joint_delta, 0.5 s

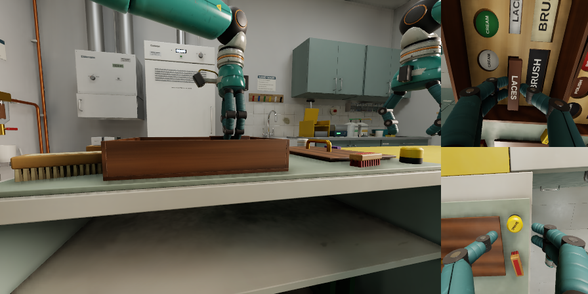R joints 117 100 -79 84 -76 97 7, 501 -498 948, 0 0 -100, -100 -7 0, 56, tips 0 -37 145, 12 36 146, -12 36 146. L joints 136 21 -85 53 -71 93 65, 563 -89 934, -1 0 -100, 100 8 -1, 15, tips 0 16 145, 12 -16 146, -12 -16 146. Torso joints 353. Base. Camera 182 -13 939, 99 -14 -9, -14 -99 0

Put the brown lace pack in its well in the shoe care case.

R500500500500500500500501t500500500i500500500m500500500 L480502493522490476512485t500489496i500507498m500507498
